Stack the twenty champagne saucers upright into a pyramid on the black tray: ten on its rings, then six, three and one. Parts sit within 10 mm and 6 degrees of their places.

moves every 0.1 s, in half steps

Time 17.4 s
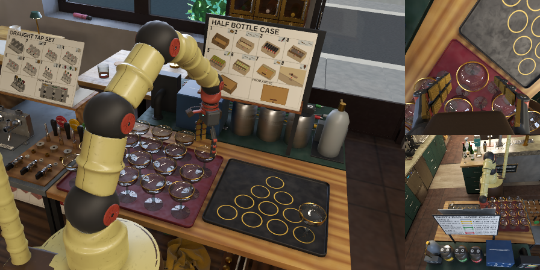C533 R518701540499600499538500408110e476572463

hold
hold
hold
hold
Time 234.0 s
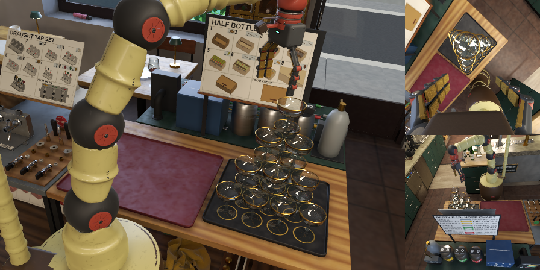C533 R558601478500600500542500409121e473548422

R439496457
R455496469
R477498484
R490498493
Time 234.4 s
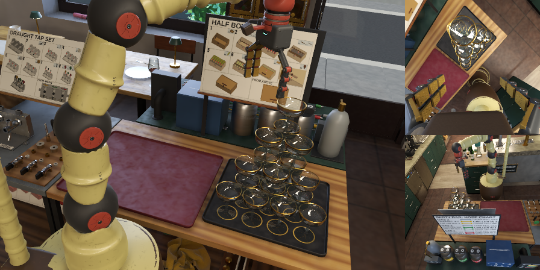C533 R550601473500600500542500409132e463545416

hold
hold
hold
hold
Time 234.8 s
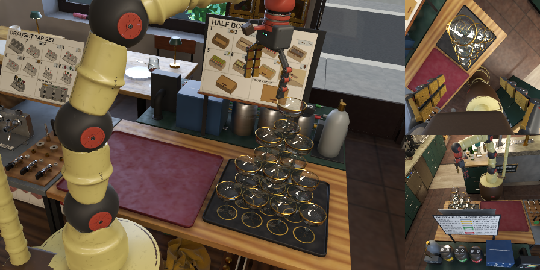C533 R550601473499600499542500409132e463545416

R494494497
hold
hold
R496496499
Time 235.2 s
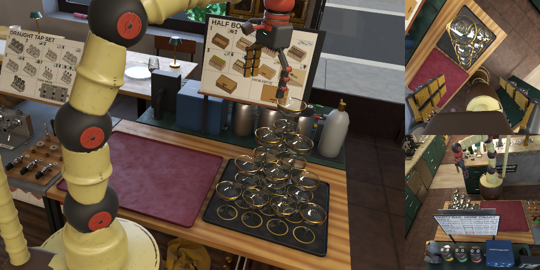C533 R550601473499600499542500409132e463545416

hold
hold
hold
hold
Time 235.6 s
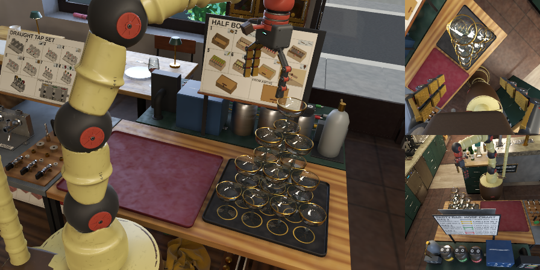C533 R550601473499600499542500409132e463545416

hold
